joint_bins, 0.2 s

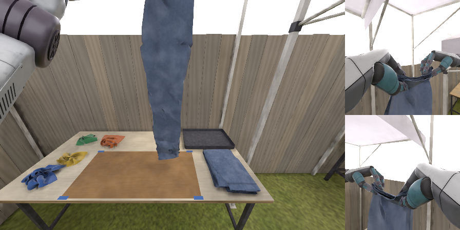R joints 148 15 -131 28 9 57 167, 806 -73 1920, 20 77 -61, 75 28 60, 1, tips 15 45 154, 26 64 155, 6 67 156. L joints 129 14 -43 28 97 -69 5, 806 68 1919, 19 -77 -61, -76 28 -59, 1, tips 20 -44 154, 31 -65 155, 6 -64 155. Torso joints 564. Base. Head 0 24. Camera 127 0 1579, 91 0 -41, 0 -100 0

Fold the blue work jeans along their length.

128 128 128 129 128 128 128 0 128 128 128 128 128 128 128 128 128 128 128 128 129 128 128 128 0 128 128 128 128 128 128 128 128 128 128 128 128 128 128 128
